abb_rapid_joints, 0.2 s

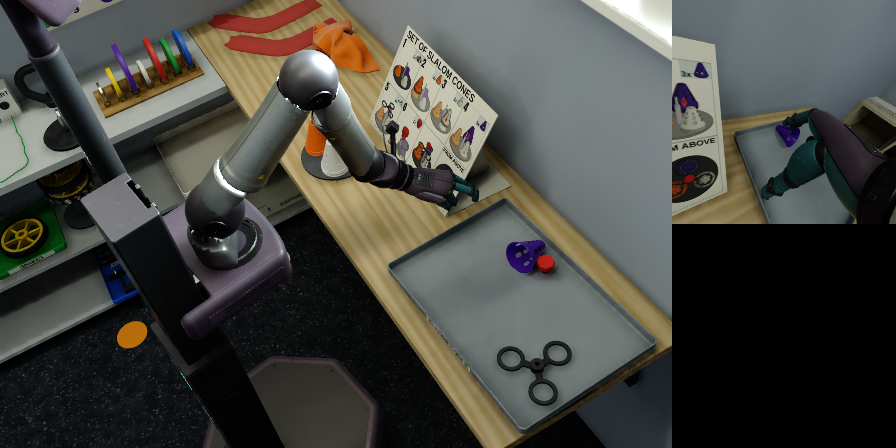R joints 30 42 22 124 38 -46 -2, 534 -139 173, 40 2 -92, 54 -81 21, 96, tips 15 -10 124, 24 104 125, 7 104 126, -10 40 66, -21 39 60. Torso joints 783. Base. Camera -191 -992 1434, 29 58 -76, 79 -60 -16
MoveAbsJ [30.3,41.9,21.7,123.8,38.2,-45.7,-2.3], vmax, fine, tool0;
g_MoveTo 96.0;
Set_thumb [15.0,-10.2,123.6];
Set_index [24.2,103.9,124.9];
Set_middle [6.7,104.5,125.5];
Set_ring [-9.7,40.3,66.3];
Set_little [-21.0,39.3,59.9];
Set_torso [783.3];
Set_base [0.0,0.0,0.0];

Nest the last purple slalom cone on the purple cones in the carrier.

MoveAbsJ [25.2,44.5,17.2,116.0,54.4,-48.5,-12.6], vmax, fine, tool0;
Set_thumb [15.0,-10.4,123.9];
Set_index [24.2,104.0,125.3];
Set_middle [6.7,104.7,125.5];
Set_ring [-9.7,40.1,65.4];
Set_little [-20.8,39.3,60.1];
